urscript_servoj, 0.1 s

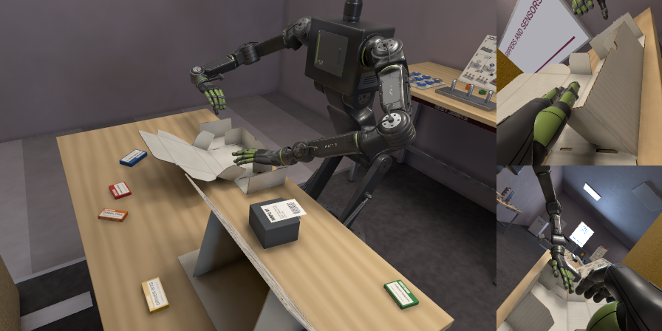R joints 38 55 -46 72 142 -78 -98, 446 -247 137, 3 62 -78, 1 78 62, 63, tips 15 9 124, 21 85 126, 4 89 125, -13 90 122, -28 93 108. L joints 55 49 -96 98 27 -5 32, 457 86 15, 23 -30 -93, -50 78 -38, 29, tips 57 -104 72, 27 -143 97, 4 -154 102, -15 -131 110, -35 -113 96. Torso joints 470. Base. Camera 1045 998 729, -44 -72 -53, -87 50 3
servoj([0.6624, 0.9662, -0.8059, 1.2610, 2.4799, -1.3630, -1.7152]) # right
rq_move(88) # right
set_thumb([0.015, 0.009, 0.124]) # right
set_index([0.021, 0.085, 0.126]) # right
set_middle([0.004, 0.089, 0.125]) # right
set_ring([-0.013, 0.090, 0.122]) # right
set_little([-0.028, 0.093, 0.108]) # right
servoj([0.9551, 0.8483, -1.6682, 1.7162, 0.4666, -0.0848, 0.5636]) # left
rq_move(178) # left
set_thumb([0.057, -0.104, 0.072]) # left
set_index([0.027, -0.143, 0.097]) # left
set_middle([0.004, -0.154, 0.102]) # left
set_ring([-0.015, -0.131, 0.110]) # left
set_little([-0.035, -0.113, 0.096]) # left
set_torso([0.470])
set_base([0.000, 0.000, 0.0000])

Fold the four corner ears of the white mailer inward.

servoj([0.7242, 1.0095, -0.8387, 1.3714, 2.4376, -1.2781, -1.6303]) # right
rq_move(142) # right
set_thumb([0.015, 0.021, 0.124]) # right
set_index([0.021, 0.074, 0.126]) # right
set_middle([0.004, 0.077, 0.125]) # right
set_ring([-0.013, 0.079, 0.122]) # right
set_little([-0.028, 0.081, 0.109]) # right
servoj([0.8950, 0.8342, -1.6242, 1.6949, 0.4242, -0.1093, 0.5420]) # left
rq_move(173) # left
set_thumb([0.057, -0.103, 0.075]) # left
set_ring([-0.016, -0.131, 0.110]) # left
set_little([-0.035, -0.113, 0.097]) # left
